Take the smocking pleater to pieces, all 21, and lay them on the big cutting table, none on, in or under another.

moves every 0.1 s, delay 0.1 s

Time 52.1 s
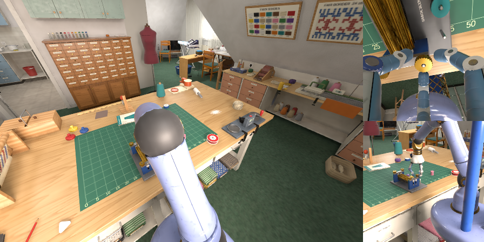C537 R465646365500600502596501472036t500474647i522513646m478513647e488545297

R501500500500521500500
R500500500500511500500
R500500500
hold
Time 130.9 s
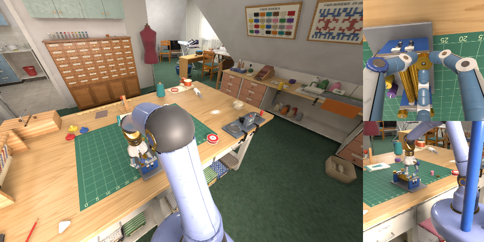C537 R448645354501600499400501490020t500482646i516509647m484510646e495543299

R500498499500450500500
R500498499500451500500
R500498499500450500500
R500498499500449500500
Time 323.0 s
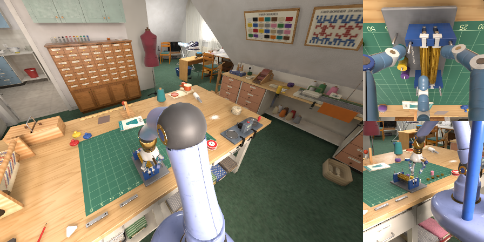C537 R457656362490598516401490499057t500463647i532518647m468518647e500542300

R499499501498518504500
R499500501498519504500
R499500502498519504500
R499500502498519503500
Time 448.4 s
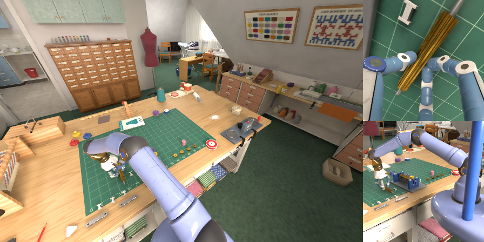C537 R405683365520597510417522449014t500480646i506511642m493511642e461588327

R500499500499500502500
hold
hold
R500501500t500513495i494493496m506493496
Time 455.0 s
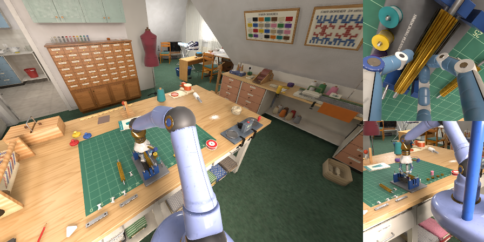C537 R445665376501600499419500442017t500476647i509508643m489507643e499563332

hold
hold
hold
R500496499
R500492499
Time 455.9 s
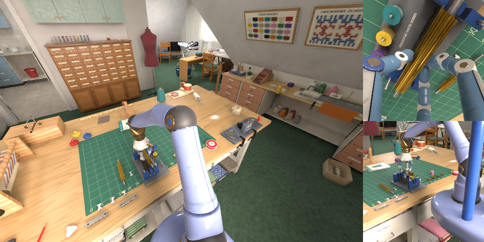C537 R444659376501600499419500442017t500476647i509507643m490507643e500560329

R475493491500501500500
R469497489
R466499489501501500500
R465501488500502500500
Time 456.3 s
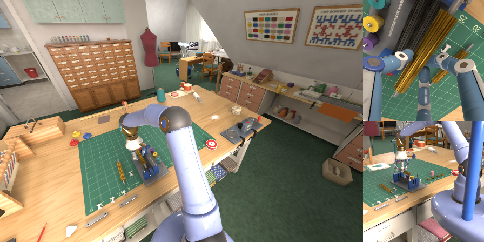C537 R433657372501600499418500443017t500476647i509507643m490507643e492563329

R466503488
R467505488500501500500
R468508488501501500500
R468511489
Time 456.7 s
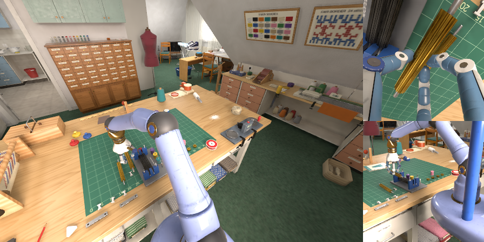C537 R418659367502600499417501444017t500476647i509507644m490507643e482568329

R469515489500501501500
R470518490
R473520490500501500500
R475520490501501500500
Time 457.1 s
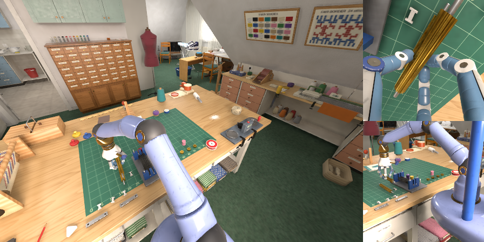C537 R405666363502600499416501446017t500476647i509507644m490507643e472577329

R476521490
R477521491500501501500
R484521494
R492519497
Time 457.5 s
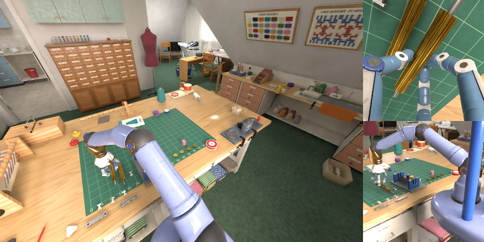C537 R395676359502600498415501447017t500476647i509508644m490508643e464586328

R498516499
R499512500
R500507500
R500503500
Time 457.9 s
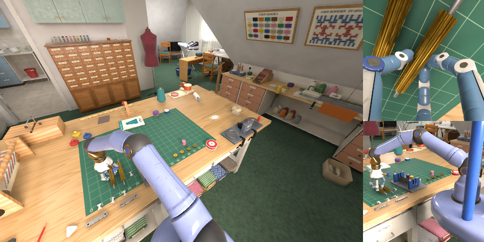C537 R393683358501600499415500447017t500476647i510507644m490507643e462589329

R501500500
hold
hold
R501500500t500517492i499494498m501495498
Rt500506498i500497500m500497500e502501503
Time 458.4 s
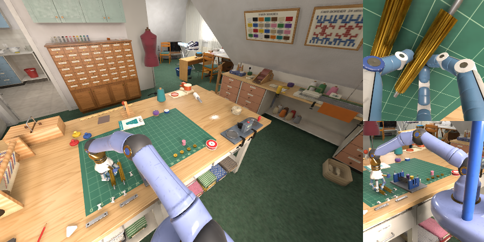C537 R393684358501600499415500447017t500476647i509508644m490508643e462589329

Rt500499500i501500500m499500500
R500500500t500498500i502500500
R500500500t500498500i503500500m498500500
Rt500498500m497500500
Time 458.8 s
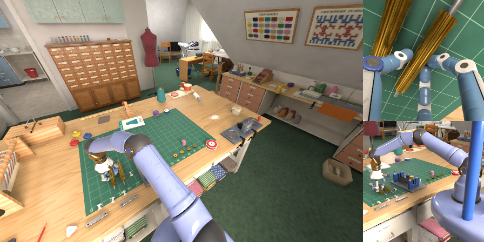C537 R393684359501600499415500447020t500474647i510509644m489509643e463590330

Rt500495500i509503501m491503501
Rt500492499i515506502m485506502
Rt500492499i515506502
Rt500496499i509504502m492504502
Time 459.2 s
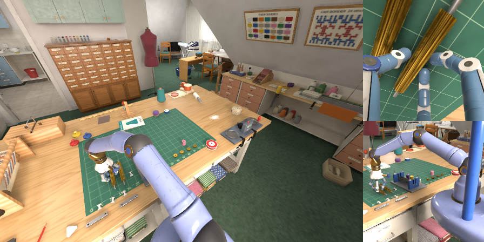C537 R393684359501600499415500447037t500468647i520513645m479512645e463590330

Rt500502500
Rt500504500
Rt500504500
hold
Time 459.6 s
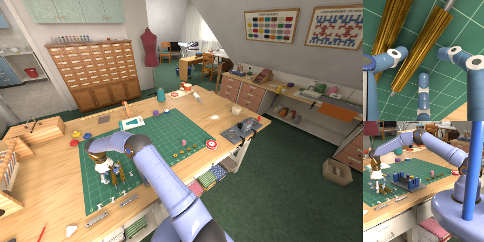C537 R393684358501600499415500447045t500468646i526515646m474515646e463590330

hold
hold
Rm499500500
hold
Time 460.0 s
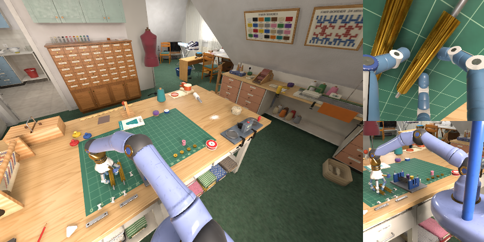C537 R393684358501600499415500447045t500469646i526515646m474515646e463590330

hold
hold
hold
hold
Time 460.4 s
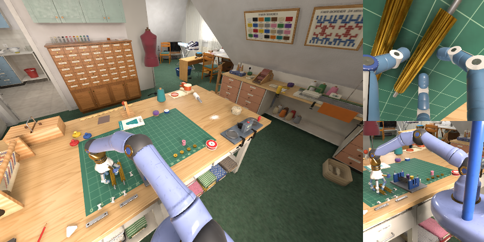C537 R393684358501600499415500447045t500469646i526515646m473515646e463590330

hold
hold
hold
hold
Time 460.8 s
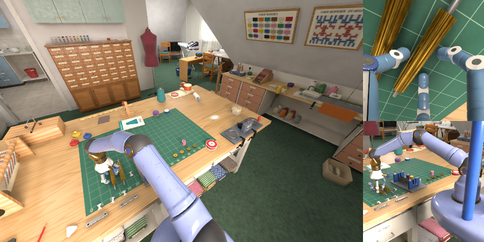C537 R393684358501600499415500447045t500469646i526515646m473515646e463590330

hold
R500493500
R500485500
R502477500501500499500
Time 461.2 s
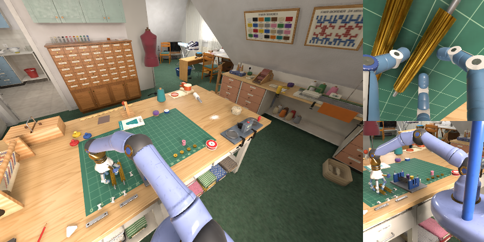C537 R393682358501600499415500447045t500469646i526515646m473515646e463588329

R505473499502500497500
R511477500505500492500
R518484501509499487500
R522489502510499485500
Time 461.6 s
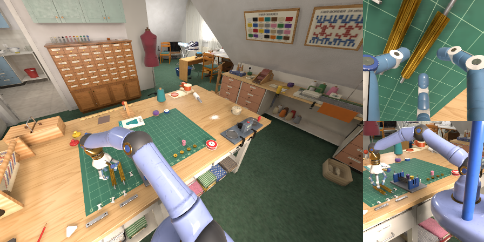C537 R397673359509600504416510447045t500469646i526515646m473515646e463582325

R524492502510498484500
R523494503511499484500
R523495503511499484500
R523494503511499484500
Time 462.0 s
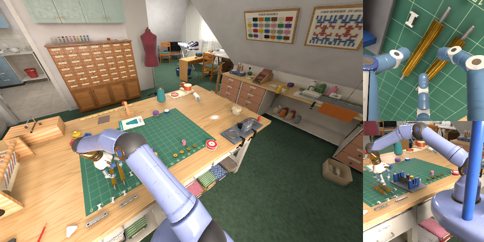C537 R408670360530593520422536449045t500469646i526515646m473515646e459580319

R523494503510499483500
R523494502510499483500
R524495503510499484500
R526498505511499484500
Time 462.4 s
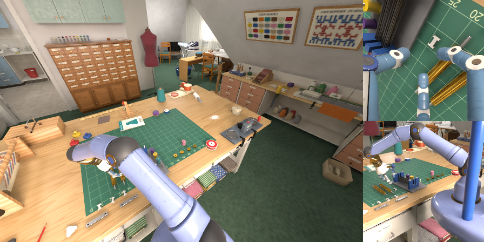C537 R418667362549580533434559454045t500469646i526515646m473515646e456580314

R527503508510499485500
R527512511506499489500
R527518515503500494500
R523519514
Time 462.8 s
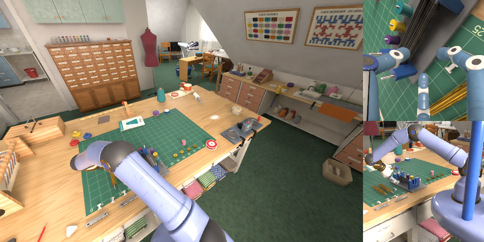C537 R430670366562566542447575461045t500469646i526515646m473515646e454582314

R517516511
R510510507
R506506504
R503503502
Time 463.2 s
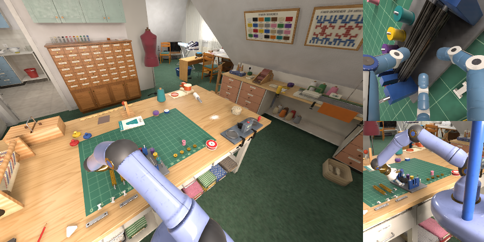C537 R436676371563565542447576462045t500469646i526515646m473515646e455583316

hold
hold
hold
R503500500t500501500
R505502501t500504499i494497498m506497498
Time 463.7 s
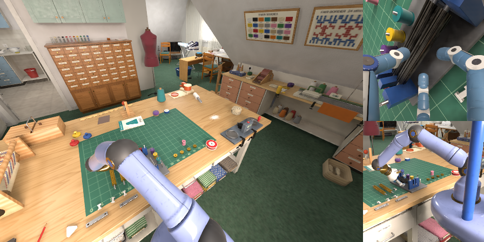C537 R437676371563565542447576462045t500469646i526515646m473515646e455583317

R505503502t500501500i498499500m502499500
R504503502t500502499i497498499m503498499
R504503502t500508498i491494497m509495497
R503503501t500500501i499499500m501500500
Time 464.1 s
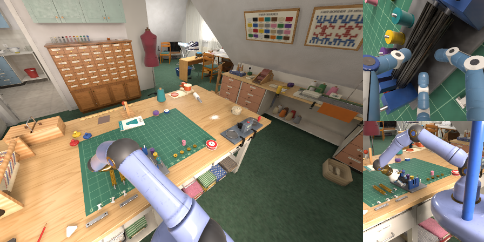C537 R439677372563565542447576462039t500472646i523514646m476514646e456583317

R502502501t500505499i492496498m507496498e502501504
R501501501t500497502i505503503m495503503
Ri505503502m496502502
Ri506503502
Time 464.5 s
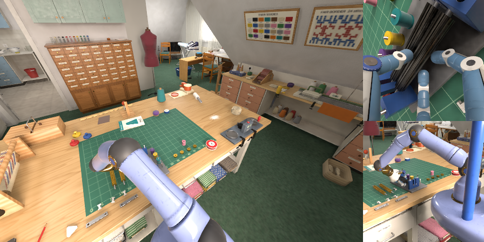C537 R440678372563565542447576462032t500474646i519511646m480512645e456583318

R501500500
R501500500
Rt500504500i497498500m502499500
Rt500509500i492496500m507496500
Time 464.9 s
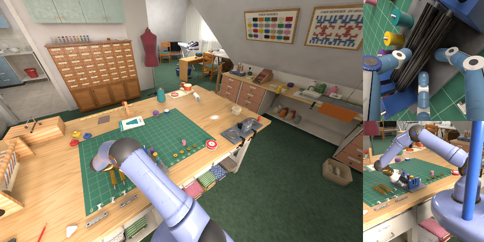C537 R440678372563565542447576462039t500472647i524514647m476514646e456583318

Rt500506500i497498500m504498500
Rt500505497i495497497m506497497
Rt500506496i495497496m505497496
Rt500511496i490494496m509494496
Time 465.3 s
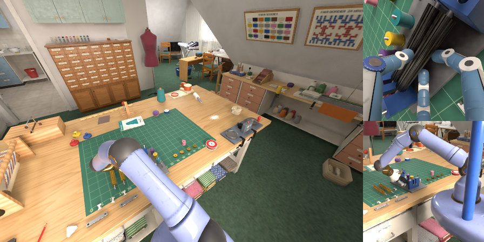C537 R440678372563565543447576462028t500476647i518511646m482511645e456583318

Rt500511497m508495497
Rt500512497i492494498m508495498
Rt500512496i493494497m507495498
Rt500513495i494494496m506494497
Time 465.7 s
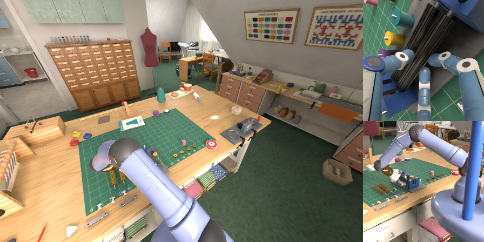C537 R440678372563565543447576462018t500477647i511509644m489509643e456583318

Rt500514494i494493495m506494496
hold
Rt500516493i494493495m506493495
Rt500517493i493492495m507492495
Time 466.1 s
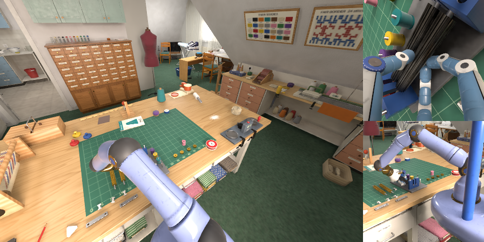C537 R440678372563565543447576462015t500477647i508509643m491509643e456583318

hold
Rt500518492i492491494m508491494
hold
hold
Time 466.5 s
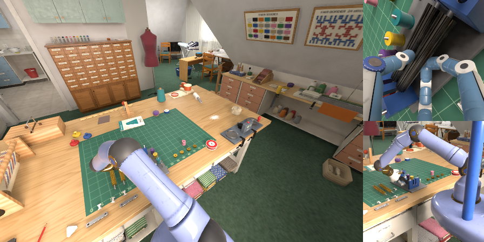C537 R440678372563565543447576462014t500477647i507509642m493509642e456583318

hold
hold
hold
hold
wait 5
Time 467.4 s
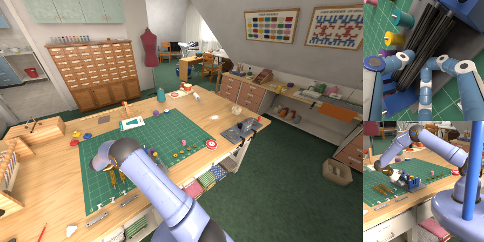C537 R440678372563565543447576462014t500477647i507509642m493509642e456583318

hold
hold
hold
hold
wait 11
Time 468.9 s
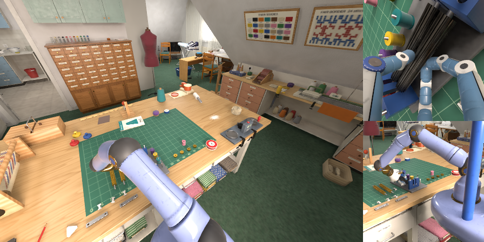C537 R440678372563565543447576462014t500477647i507509642m493509642e456583318

hold
hold
hold
hold
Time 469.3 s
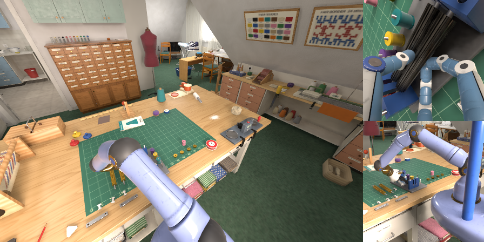C537 R440678372563565543447576462014t500477647i507509642m493509642e456583318

hold
hold
hold
hold
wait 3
